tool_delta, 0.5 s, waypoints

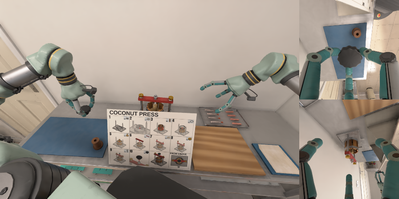R 322 355 430, -50 83 24, -75 -28 -60, 130, tips 0 -73 147, 63 36 147, -63 36 147. L -310 370 366, 0 100 0, 38 0 -93, 49, tips 0 34 146, 27 -16 146, -28 -16 146. Base. Head 26 40. Camera 639, 0 65 76, 100 0 0

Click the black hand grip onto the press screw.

R500500500500500500499t500500499i500500500m501500500 L697483469500500503486t500483494i479513491m521512491 B500500500
